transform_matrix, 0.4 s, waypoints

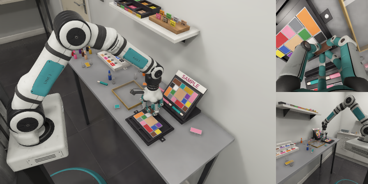R 599 68 35, -1 -3 -100, 95 30 -1, 18, tips 0 -16 146, 30 -10 146, 8 15 146, -10 15 145, -31 -9 146. Base. Camera 278 -606 826, 25 70 -67, 94 -34 0
matrix: -0.304 0.953 -0.006 0.599 0.952 0.303 -0.030 0.068 -0.027 -0.015 -1.000 0.035; gripper: 0.018; thumb: 0.000 -0.016 0.146; index: 0.030 -0.010 0.146; middle: 0.008 0.015 0.146; ring: -0.010 0.015 0.145; little: -0.031 -0.009 0.146
base: 0.000 0.000 0.000

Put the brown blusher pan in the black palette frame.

matrix: -0.304 0.953 -0.009 0.599 0.952 0.303 -0.030 0.068 -0.025 -0.018 -1.000 0.035; gripper: 0.055; thumb: 0.000 -0.037 0.146; index: 0.034 -0.012 0.147; middle: 0.022 0.029 0.146; ring: -0.021 0.029 0.147; little: -0.034 -0.011 0.146
